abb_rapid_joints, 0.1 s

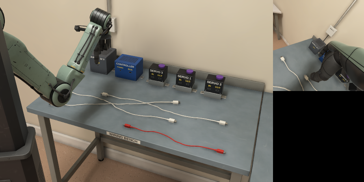R joints 47 26 110 27 -106 -21, 534 -325 216, 2 10 -99, 99 -16 1, 52, tips 20 8 149, 20 106 150, 8 53 90, -13 48 80. Torso joints 707. Base. Camera -805 -337 861, 84 -11 -54, -13 -99 0
MoveAbsJ [47.0,25.8,110.4,27.0,-105.8,-21.2], vmax, fine, tool0;
g_MoveTo 51.9;
Set_thumb [19.8,8.1,148.6];
Set_index [20.0,105.7,150.3];
Set_middle [7.8,52.6,89.7];
Set_ring [-13.5,48.3,79.7];
Set_torso [707.4];
Set_base [0.0,0.0,0.0];

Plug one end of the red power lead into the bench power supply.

MoveAbsJ [52.7,22.1,111.1,29.5,-105.0,-22.7], vmax, fine, tool0;
g_MoveTo 37.6;
Set_thumb [20.8,19.1,133.6];
Set_index [20.0,95.7,139.3];
Set_middle [7.8,52.8,89.2];
Set_ring [-13.5,48.3,79.6];
Set_base [0.1,0.0,0.0];
